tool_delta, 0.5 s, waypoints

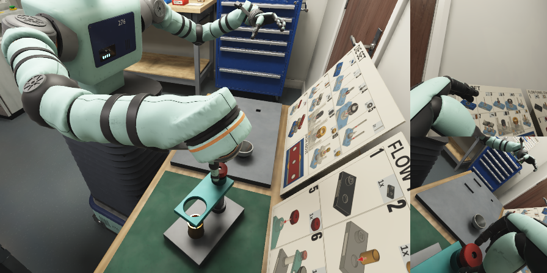R 24 340 320, 0 100 0, 31 -1 95, 23, tips 12 14 105, 12 64 106, 6 37 62. L 208 240 857, -20 39 -90, -83 42 37, 81, tips 13 10 103, 18 -89 104, 3 -89 105. Camera 492, -1 63 77, 100 1 0

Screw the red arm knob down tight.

R499500501501501535478t501512498i501488498m500500499 L499500500
